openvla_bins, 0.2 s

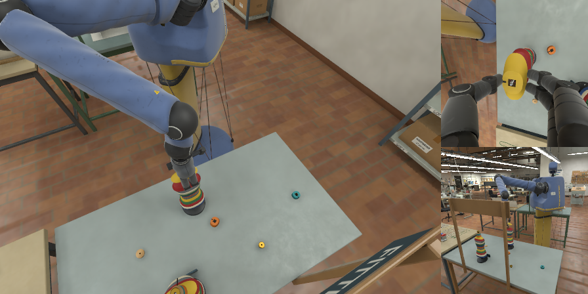R -139 100 828, -10 40 91, 46 83 -31, 44, tips 0 -33 176, 15 33 178, -15 33 178. Base. Camera 1076, -1 -57 -82

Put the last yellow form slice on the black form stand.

128 129 130 128 128 128 49 128 128 128 128 128 128 128 128 128 128 128 128
